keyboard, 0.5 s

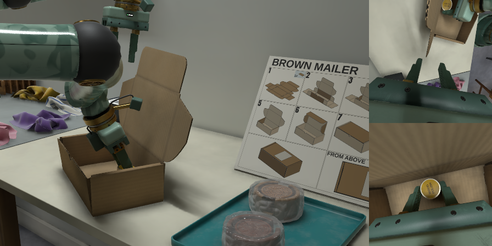R -134 384 942, 35 92 17, 45 0 -89, 45. L -160 157 1140, -11 99 -11, -87 -15 -47, 39. Base. Camera 1196, 0 28 96, 100 0 0

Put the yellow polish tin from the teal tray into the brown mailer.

R> f8 x3
